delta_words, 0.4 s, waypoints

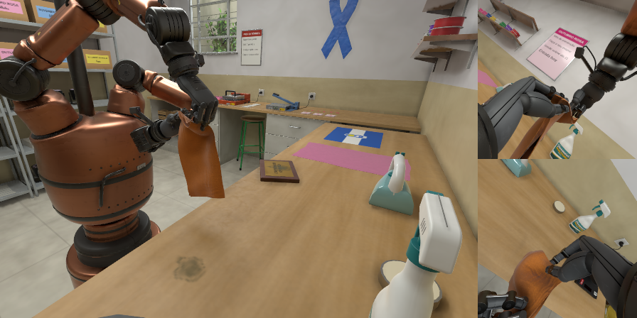R -83 122 523, -14 97 21, 78 24 -58, 0, tips 12 28 104, 15 38 104, 5 38 53, -8 36 47. L -139 105 578, 37 -29 -88, -83 32 -45, 0, tips 12 -31 106, 21 -42 105, 7 -44 107, -8 -36 47. Camera 1246, 1 36 93, 100 -2 0

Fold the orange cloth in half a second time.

R right 0 tipaway 0t503523491i504480489m500500500r500500500 L right 0 tipaway 0t503475490i496510496m497513493r500500500
